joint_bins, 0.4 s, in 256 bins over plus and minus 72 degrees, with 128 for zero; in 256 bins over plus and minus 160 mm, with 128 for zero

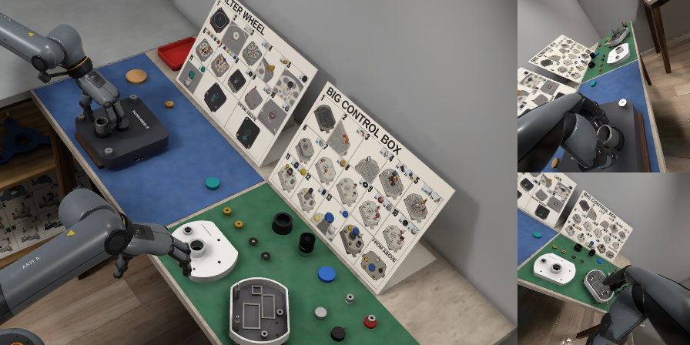R joints 77 120 -63 120 -78 61 -156, 465 -317 1095, 0 0 -100, 100 0 0, 96, tips 17 -13 122, 29 106 123, 6 107 125, -18 107 121. L joints 75 108 -81 135 100 -37 -3, 482 264 949, -1 1 -100, -73 69 2, 42, tips 17 -17 124, 26 -76 125, 6 -76 124, -13 -40 66. Torso joints 598. Base. Camera 291 -1117 2180, 30 64 -71, 93 -35 8

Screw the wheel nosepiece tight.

128 128 128 128 128 128 128 255 128 128 128 128 128 128 128 128 128 128 128 128 121 130 128 139 78 124 198 112 128 128 128 128 128 128 128 128 128 128 128 128 128 128 128 128
